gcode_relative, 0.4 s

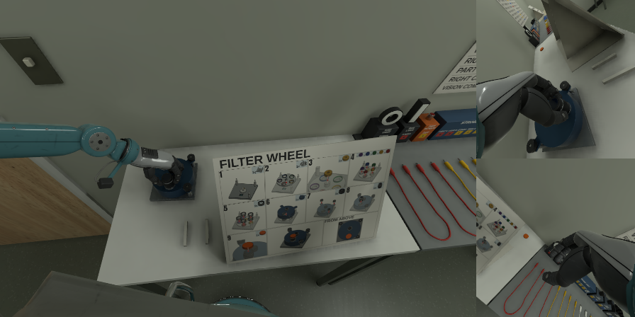R 467 -439 343, 0 0 -100, 92 39 0, 34, tips 15 22 125, 24 72 125, 6 71 125. L 418 279 81, -1 1 -100, -51 86 1, 27, tips 17 -27 124, 24 -68 125, 6 -68 125. Base. Head 10 52. Camera 121 13 621, 60 11 -79, 18 -98 0

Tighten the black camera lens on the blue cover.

T2 G91 G1 X-0.3 Y-0.8 Z-0.9 A-0.1 B0.0 C-35.4 S11.6
